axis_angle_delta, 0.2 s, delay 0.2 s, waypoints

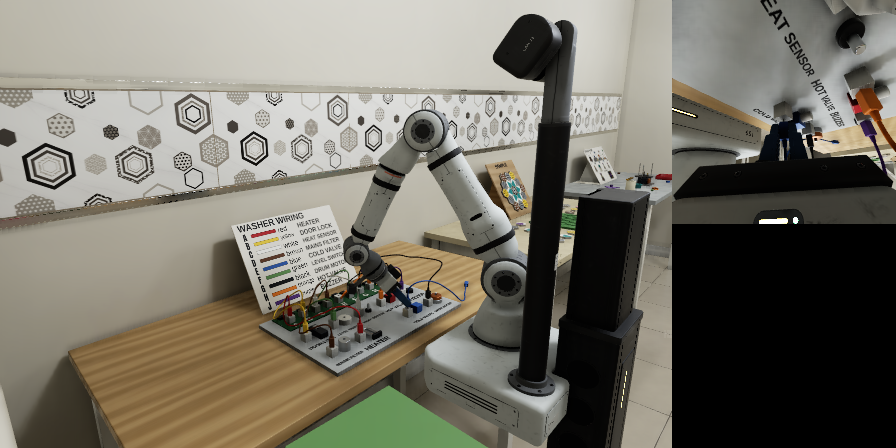R 340 39 882, -33 -56 -76, 87 -50 0, 12. Base. Camera -384 958 1415, 72 -65 -25, -68 -73 -3

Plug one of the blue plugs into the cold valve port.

position: 0.1 0.1 -1.0; rotation: 0.83 -0.55 0.06 0.8; gripper: 0.0
base: 0.0 0.0 0.0
